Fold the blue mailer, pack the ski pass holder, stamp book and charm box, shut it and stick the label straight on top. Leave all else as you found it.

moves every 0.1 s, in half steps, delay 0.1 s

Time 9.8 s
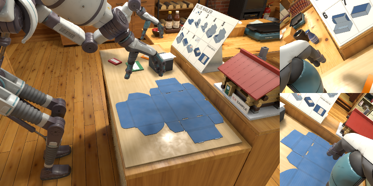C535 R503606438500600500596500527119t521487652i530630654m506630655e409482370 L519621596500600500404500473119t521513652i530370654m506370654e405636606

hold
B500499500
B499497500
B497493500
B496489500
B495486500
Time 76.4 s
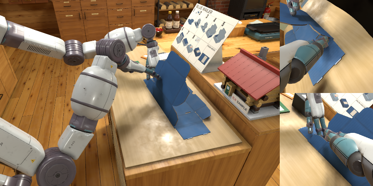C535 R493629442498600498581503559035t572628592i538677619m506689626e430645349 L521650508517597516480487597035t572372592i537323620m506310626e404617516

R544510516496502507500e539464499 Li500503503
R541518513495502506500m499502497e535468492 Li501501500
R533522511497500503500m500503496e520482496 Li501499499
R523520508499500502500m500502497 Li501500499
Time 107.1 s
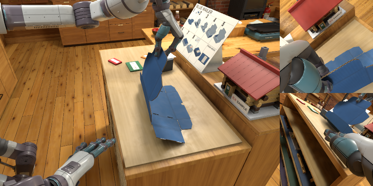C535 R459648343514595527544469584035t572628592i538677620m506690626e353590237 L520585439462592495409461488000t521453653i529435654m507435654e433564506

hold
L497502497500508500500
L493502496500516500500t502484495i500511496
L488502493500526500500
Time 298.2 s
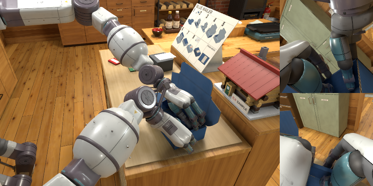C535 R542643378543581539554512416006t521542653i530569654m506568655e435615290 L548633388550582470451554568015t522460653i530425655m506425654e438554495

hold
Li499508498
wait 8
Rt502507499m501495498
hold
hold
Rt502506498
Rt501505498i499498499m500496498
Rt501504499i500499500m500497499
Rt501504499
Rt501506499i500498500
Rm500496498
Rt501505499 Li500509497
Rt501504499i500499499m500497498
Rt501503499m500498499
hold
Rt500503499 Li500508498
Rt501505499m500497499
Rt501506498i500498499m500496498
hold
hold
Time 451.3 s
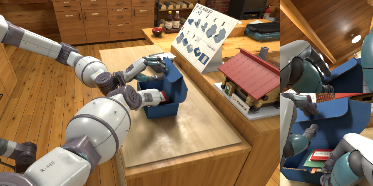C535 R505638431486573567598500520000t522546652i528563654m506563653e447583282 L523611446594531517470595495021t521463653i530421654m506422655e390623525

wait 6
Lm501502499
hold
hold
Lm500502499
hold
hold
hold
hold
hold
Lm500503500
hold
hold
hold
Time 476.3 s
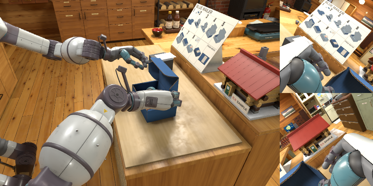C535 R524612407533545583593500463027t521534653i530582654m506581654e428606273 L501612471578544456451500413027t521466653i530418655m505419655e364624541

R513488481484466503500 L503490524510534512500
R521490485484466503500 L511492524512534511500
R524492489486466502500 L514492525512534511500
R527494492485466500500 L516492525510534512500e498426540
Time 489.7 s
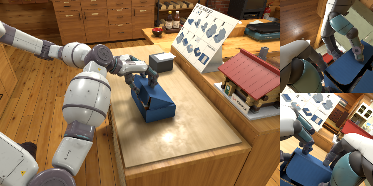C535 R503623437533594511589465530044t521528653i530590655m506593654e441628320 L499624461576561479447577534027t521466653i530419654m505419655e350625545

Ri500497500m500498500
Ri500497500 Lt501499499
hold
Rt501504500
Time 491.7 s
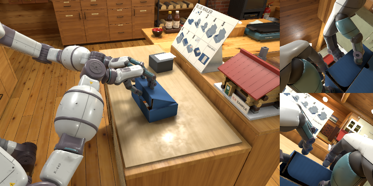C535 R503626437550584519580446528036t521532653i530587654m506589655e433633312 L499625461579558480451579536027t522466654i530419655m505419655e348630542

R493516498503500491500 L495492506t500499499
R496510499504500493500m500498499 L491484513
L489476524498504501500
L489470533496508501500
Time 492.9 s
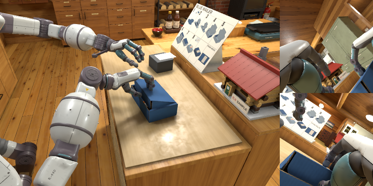C535 R502627436555581521576441527035t521532653i530587654m506588654e430636310 L495610477569557456458582540027t521466653i530418655m505419655e347596563

L507482536492516502500
L506488525497512503500
L504494513499506502500
hold
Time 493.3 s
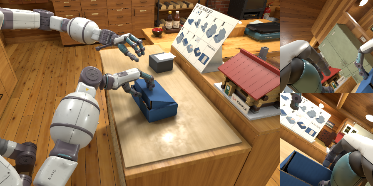C535 R502627436555581521576441527035t521532653i530587654m506588654e430636310 L496606483563556446461583540027t521466653i530418655m505419655e350583566

R500502500
hold
Rt501503500i500497500
R500500500497500505500t500501500i500499500m500499500
R500500500497498509500t500499500i500501500m500501500
R499498502494498514500
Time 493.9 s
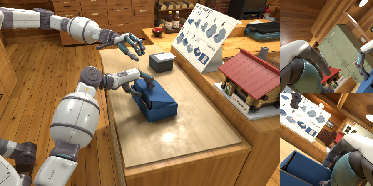C535 R502628436554582520577442527036t521531653i530587655m506589654e430635310 L496606483563556446461583540027t521466653i530418655m505419655e350583566

R498500501493498517500i500501500m500501500
R501500502491498519500t500501500e526478511
R502502501492498521500e526478511
R502502501494500521500e525482515
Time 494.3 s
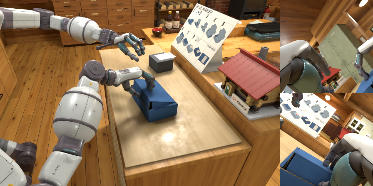C535 R502627436545588517582452531040t521529653i530589655m506591654e434632312 L496606483563556446461583540027t521466653i530418655m505419655e350583566

R502502501494500521500
R504504501491500519500
R504506501493500519500
R500512500494500516500i500499500
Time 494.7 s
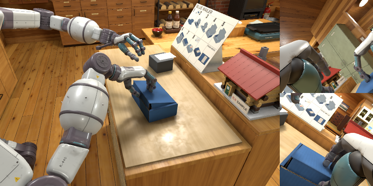C535 R502628436532594512588466533039t521530653i530589655m506590654e439629315 L496606483563556446461583540027t521466653i530418655m505419655e350583566

R498514499495500512500
R498516499498500507500
R498516499499500504500
R498516499
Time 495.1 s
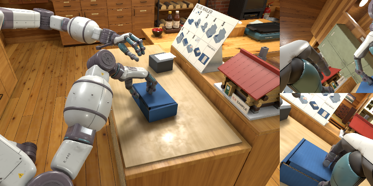C535 R501631436524597509590475534039t521530653i530589655m506591654e440628317 L496606483563556446461583540027t521466653i530418655m505419655e350583566

R498512501
Ri500498499
Ri500497499
Rm500498499
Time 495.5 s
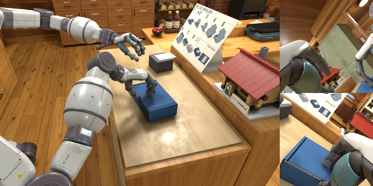C535 R501632436523597509591475534039t521530653i530588654m506591654e440629317 L496606483563556446461583540027t521466653i530418655m505419655e350583566

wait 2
R500504500
Rm500500501
R500506500i500498500m500499501
R500506500
hold
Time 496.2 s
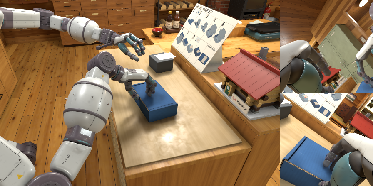C535 R501633436523597509591476534038t521530653i530587654m506589654e439629317 L496606483563556446461583540027t521466653i530418655m505419655e350583566

hold
Rm500499500
hold
Ri500501500
hold
Rm500498500
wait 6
Rm500498499
hold
hold
hold
Rm500500501
Rm500501501
hold
hold
hold
Rm500502500
Rm500502501
hold
hold
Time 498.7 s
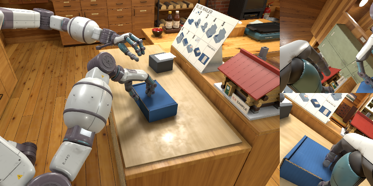C535 R500633436523597509591476534038t521530653i530588654m506589654e439629317 L496606483563556446461583540027t521466653i530418655m505419655e350583566

Rm500502501
hold
hold
hold
hold
hold
hold
hold
hold
hold
hold
hold
hold
hold
hold
Rm500503501
hold
hold
hold
hold
Rm500502501
hold
hold
hold
hold
hold
Rm500501501
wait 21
Rm499501500
hold
hold
hold
hold
Rm500500501
Rm501500501
hold
R499502498
R498502494
R497504489
R494504481
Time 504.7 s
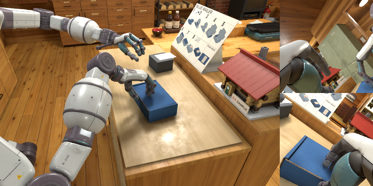C535 R500633436523597509591475535038t521530653i530588654m506589655e439629316 L496606483563556446461583540027t521466653i530418655m505419655e350583566

R493504475
R492504473
R490506474m499498499
R492504473
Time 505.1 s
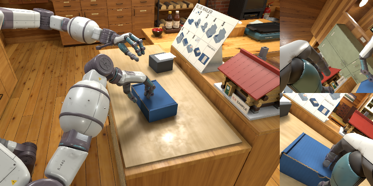C535 R499633431523597509590475535038t521530653i530588654m507590655e437629312 L496606483563556446461583540027t521466653i530418655m505419655e350583566

R493504475e494492473
R493504475m500498500
R493504477
R493504483m500498500
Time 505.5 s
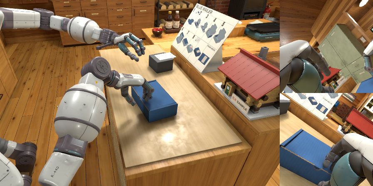C535 R497633425523597509590475534038t521530653i530588654m506589654e435628305 L496606483563556446461583540027t521466653i530418655m505419655e350583566

R495504491m500498500
hold
R501504498
hold
hold
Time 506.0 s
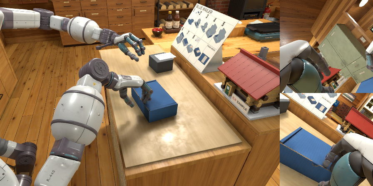C535 R496633424523597509590475535038t521530653i530588654m506588654e434628304 L496606483563556446461583540027t521466653i530418655m505419655e350583566

R498496499
R498486499
R496472499499500502500t500499500
R495464497t500498500i500501501m500502501
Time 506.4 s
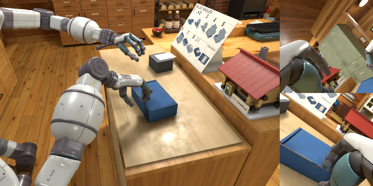C535 R496631424523597509591476534037t521530653i530588654m506587654e435628304 L496606483563556446461583540027t521466653i530418655m505419655e350583566

R494460495499498502500t500497500
R498460492499496504500i500501500
R500462487497496505500m500501500
R501464483497496505500e516472489
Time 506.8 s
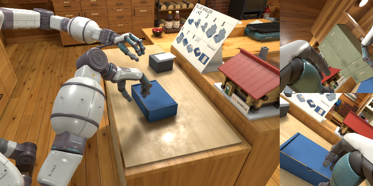C535 R494623422520598508591478536041t521527653i530589655m506589655e438625305 L496606483563556446461583540027t521466653i530418655m505419655e350583566

R501464481497496505500e514470483
R500468479500496506500e510476484
R501478481499496504500
R502484485499498502500
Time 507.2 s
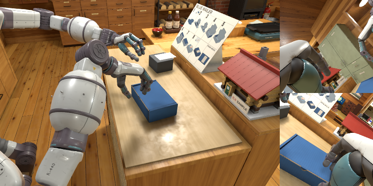C535 R494617418516598508590482539041t521527653i530589654m506589655e440619302 L496606483563556446461583540027t521466653i530418655m505419655e350583566

R502490491
hold
hold
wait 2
B501503498
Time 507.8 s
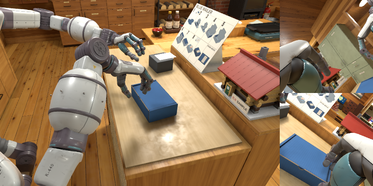C535 R495615417516598507590483540041t521527653i530589654m506589655e441618301 L496606483563556446461583540027t521466653i530418655m505419655e350583566

B502507496
B503512494
B504516493
B506520491
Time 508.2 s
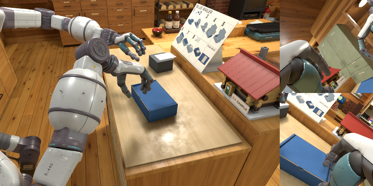C535 R495615417516598507590483539041t521527653i530589654m506589655e440618302 L496606484563556446462583541027t521466653i530418655m505419655e352583569

B507523489
B508526487
B508529486
B509532485
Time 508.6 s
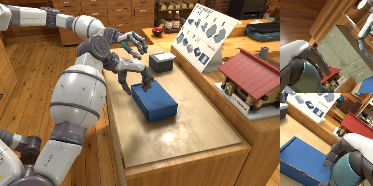C535 R496615422516598507592483536041t521527653i530589654m506589655e436618310 L500606489561556444463583542027t521466653i530418655m505419655e359583580

R499500502 B510534484
B511536482
B511538482
B512539481
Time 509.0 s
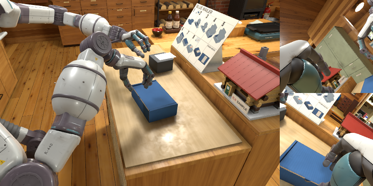C535 R497615428516598506593483532041t521527653i530589654m506589655e433618318 L503606495558556441465583543027t521466653i530418655m505419655e366583590

B512540481
B512540481
B512540481
B512539481
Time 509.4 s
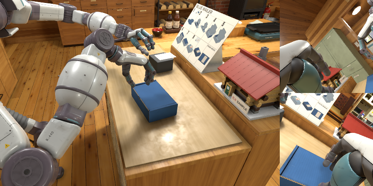C535 R499615437517598505595483526041t521527653i530589654m506589655e428618332 L510606502555556437468583546027t521466653i530418655m505419655e380583608

B511538481
B511536482
B510535483
B510533484
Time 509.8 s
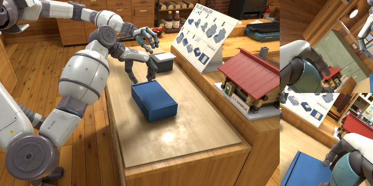C535 R501615444517598504596483521041t521527653i530589654m506589655e425618342 L516606508551556435470583547027t521466653i530418655m505419655e391583620

B509531485
B508528487
B507524489
B506521490
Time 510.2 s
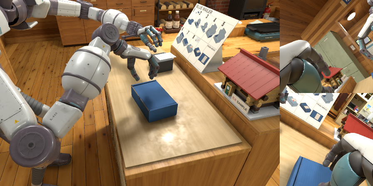C535 R503615449517598503597483517041t521527653i530589654m506589655e424618349 L520606513549556433472583548027t521466653i530418655m505419655e398583628

B505517491
B504514493
B503510496
B502506498
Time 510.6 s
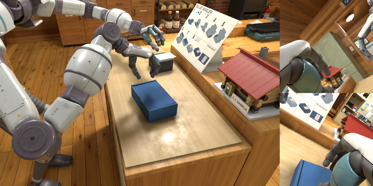C535 R505615452517598503597483515041t521527653i530589654m506589655e422618355 L523606516547556431473583549027t521466653i530418655m505419655e405583635

hold
hold
R505498488 L500498513500502500500t500501500i500499500m500498500
R511498480500498500500 L500498529500504500500t500502500
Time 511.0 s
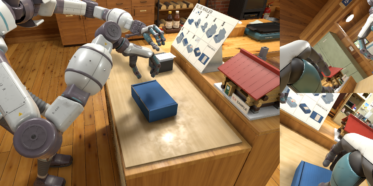C535 R505615452517598503597483514041t521527653i530589654m506589655e422618355 L524606516547556431473583549027t521466653i530418655m505419655e405583635

R516500468499496502500 L504500547500506500500
R517502459499496502500 L503504553498508501500
R524500453501496502500 L507506557499508502500
R525498453501496502500 L507508557499510502500
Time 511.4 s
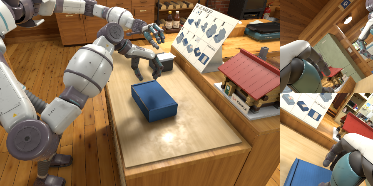C535 R508615446516599502597484516041t521527653i530589654m506589655e420616351 L524606525544555429475583550030t521467653i530417655m505417655e404580637

R525496453501496502500 L510508555500510500500
R522496454499496502500 L513508557500510500500
R522498454499496502500 L515510558499510502500
R522498456501496502500 L515510558499510502500
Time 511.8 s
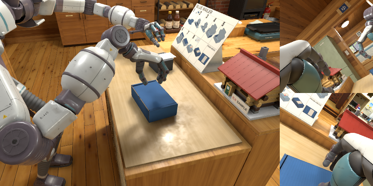C535 R513615437514599503597486520041t521527653i530589654m506589655e417612346 L526608536539555426479583551030t521468653i530417655m505417655e403578637

R522500454501496502500 L519510555499510502500
R522500454e487480477 L520510552500510500500
R524498453499496502500 L519512551500512500500
R522496454 L521516550499512502500
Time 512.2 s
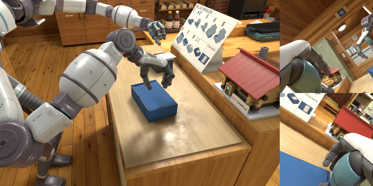C535 R518614426512599503597487522041t521527653i530589654m506589655e414608340 L529610549532555423482584552030t521468653i530417655m505417655e408578635

R524496453501496502500 L527524548499512502500e541506475
R524500455501496502500 L530528545498514501500e548510467
R521500465 L530528539498514501500e553514461
R513500475501498502500 L529534535499512502500
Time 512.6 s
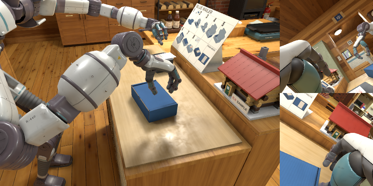C535 R522614417511599503596489526041t521527653i530589654m506589655e412605337 L534615559524553419487585552030t521468653i530417655m505417655e417581629

L528538531498512501500
L526542525498514501500
R500500500 L522546510498512501500
L518548497
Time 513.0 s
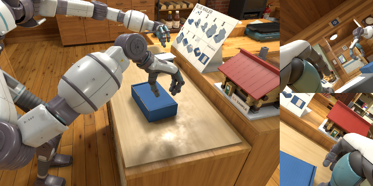C535 R523614415510599503596490526041t521527653i530589654m506589655e412605337 L539622566516552416491586551030t521468653i530417655m505417655e429586618

L513540488501502502500
L508528485
L503514491
hold
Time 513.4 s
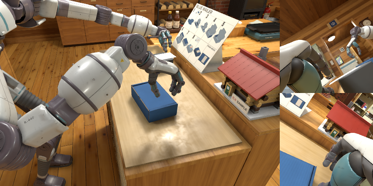C535 R524614414510599503596490526041t521527653i530589654m506589655e412605337 L541629564514552415491586551030t521468653i530417655m505417655e432589613

hold
L500500500
hold
L501502496
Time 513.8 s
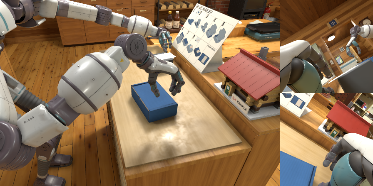C535 R524614414510599503596490526041t521527653i530589654m506589655e412605337 L541630563514552416491586551030t521468653i530417655m505417655e433590613

L503502491
L506504484
L506504479
L506504477
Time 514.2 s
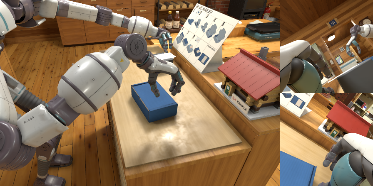C535 R524614414510599503596490526041t521527653i530589654m506589655e412605337 L542631560514552416491585551030t521468653i530417655m505417655e433590612

L506504477
L506506477
L506506477
L506504477
